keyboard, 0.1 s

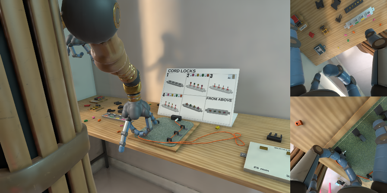R -55 403 769, 5 100 6, 81 0 -59, 0, tips 0 -8 162, 128 0 171, 0 9 163, -129 0 170. L -400 75 1119, 0 100 0, 93 0 -36, 195, tips 0 110 179, 144 0 159, 0 -110 179, 26 0 114. Base. Camera 419, -2 27 96, 100 8 0

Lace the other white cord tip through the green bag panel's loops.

R> thumb 0 -1 0 middle 0 1 0
